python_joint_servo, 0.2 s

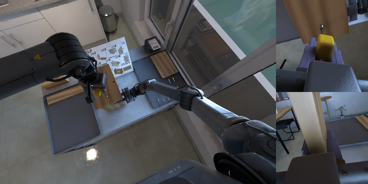R joints 36 15 -71 43 -36 58 10, 460 43 196, 0 100 1, 100 0 -1, 20. L joints 109 18 -111 102 -72 15 147, 461 61 435, 0 0 -100, -45 -89 0, 26. Torso joints 658. Base. Camera 208 -21 963, 30 -13 -94, -40 -92 0
right.servo_j([0.636, 0.256, -1.233, 0.748, -0.629, 1.007, 0.180])
right.gripper.move(0.020)
left.servo_j([1.901, 0.306, -1.935, 1.776, -1.249, 0.256, 2.560])
left.gripper.move(0.026)
torso.move(0.658)
base.move(0.000, 0.000, 0.000)

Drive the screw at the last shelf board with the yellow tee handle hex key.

right.servo_j([0.638, 0.257, -1.232, 0.751, -0.631, 0.999, 0.183])
right.gripper.move(0.000)
left.servo_j([1.896, 0.307, -1.938, 1.775, -1.246, 0.250, 2.559])
left.gripper.move(0.000)
